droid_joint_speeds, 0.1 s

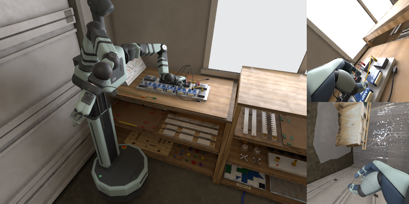R joints 158 -6 -35 99 41 -38 -17, 354 -530 527, -55 -32 -77, 51 -86 0, 11, tips 13 22 104, 13 56 105, 6 37 62, -8 34 55. L joints 77 66 50 116 -71 107 -96, 424 444 159, 23 31 -92, -25 -90 -36, 12, tips 13 -22 104, 13 -57 105, 6 -37 62, -8 -34 55. Torso joints 839. Base. Camera 864 -879 996, -39 71 -58, 89 46 -3

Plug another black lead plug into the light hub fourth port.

[-0.01, 0.04, 0.07, 0.15, -0.01, 0.15, 0.14, 0.86, 0.000, 0.000, 0.000, 0.000, 0.000, 0.000, 0.000, 0.000, 0.000, 0.000, 0.000, 0.000, -0.95, -0.13, 0.99, -0.46, -0.09, -0.23, 0.34, 0.86, 0.000, 0.000, 0.000, 0.000, 0.000, 0.000, 0.000, 0.000, 0.000, 0.000, 0.000, 0.000, 0.057, 0.000, 0.000, 0.00]
